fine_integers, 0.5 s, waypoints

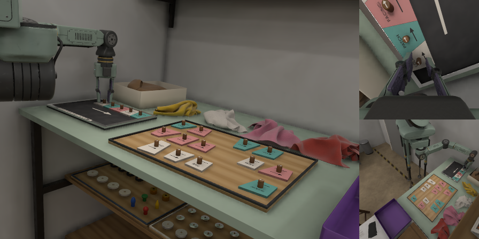R 511 559 37, 0 0 -100, -100 1 0, 32. Base. Camera 248 -710 319, 43 86 -26, 90 -42 9
51064,55922,3722,-22040,22366,24,3167,0,0,0

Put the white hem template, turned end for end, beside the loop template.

51837,53972,6728,-22026,22361,9,3166,-55,-42,-1
